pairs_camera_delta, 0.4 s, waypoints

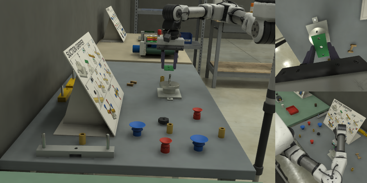R 133 -110 1385, -4 95 31, -100 -5 3, 39. Base. Camera 452, 3 -95 -31

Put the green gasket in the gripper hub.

position x=+9 y=+18 z=-4 rotation rx=-0.2 ry=-0.8 rz=-0.5 grip=-39 | base forward=+0 left=+0 turn_left=+0.0
